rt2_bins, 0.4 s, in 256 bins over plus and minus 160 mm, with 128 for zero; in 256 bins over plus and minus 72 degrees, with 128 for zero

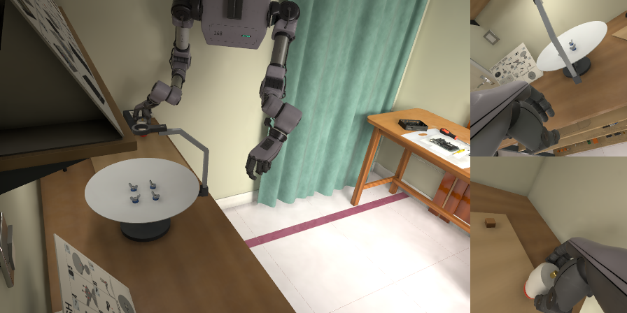R 118 -402 88, 0 0 -100, -50 -87 0, 46, tips 15 15 124, 23 76 125, 5 75 125, -12 41 58, -27 37 54. L 647 139 204, 0 0 -100, -70 72 0, 23, tips 15 -28 124, 22 -66 125, 5 -65 125, -11 -40 66, -27 -38 60. Base. Camera 1672 52 857, -87 1 -50, -4 100 9

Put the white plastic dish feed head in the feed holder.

0 181 139 180 128 127 149 173 128 128 128 128 128 128 128 128 128 128 129 127 128 129 127 128 128 128 128 128 128 194 128 128 128 128 128 128 128 128 128 128 128 128 128 128 128 128 128 128
